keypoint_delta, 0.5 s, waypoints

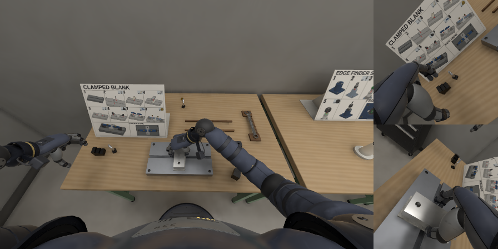R -37 616 274, 0 100 -4, -100 0 1, 45, tips 15 16 124, 23 76 126, 6 76 125, -10 43 56, -22 41 51. L -434 489 221, -1 100 1, -16 1 -99, 75, tips 15 -2 124, 24 -91 125, 7 -91 125, -10 -41 66, -22 -39 60. Base. Camera 683, 0 80 59, 100 0 0

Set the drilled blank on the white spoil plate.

R500506500486500501513500500t499504499i500498500m501498500r500500500l501499501 L500500500t500500500i500500500m500500500r500500500l501500499 B500500500
